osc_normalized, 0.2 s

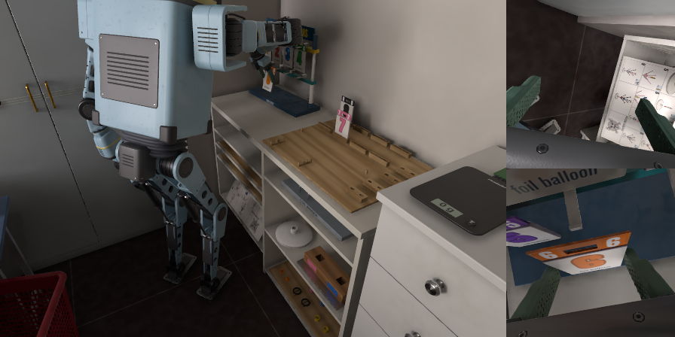R 606 -126 903, 37 -21 -90, -49 -87 0, 74. L 132 298 441, 55 -22 -80, 66 -48 58, 110. Base. Camera -882 -819 1435, 74 39 -55, 45 -89 -3

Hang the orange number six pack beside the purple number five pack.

[0.043, -0.021, -0.013, 0.000, 0.000, 0.000, -0.16, 0.000, 0.000, 0.000, 0.000, 0.000, 0.000, -1.00, 0.000, 0.000, 0.000]
